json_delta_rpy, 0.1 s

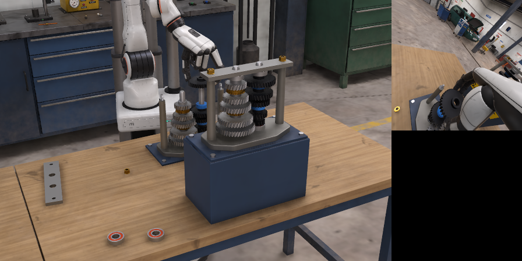R 444 204 1065, 1 1 -100, 56 83 1, 82, tips 21 14 177, 34 118 178, 8 118 178, -14 62 79, -31 59 72. Base. Camera 2159 -73 1676, -90 13 -43, 16 99 -2

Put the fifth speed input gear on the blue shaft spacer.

{"arm": {"grip": 0.49}}
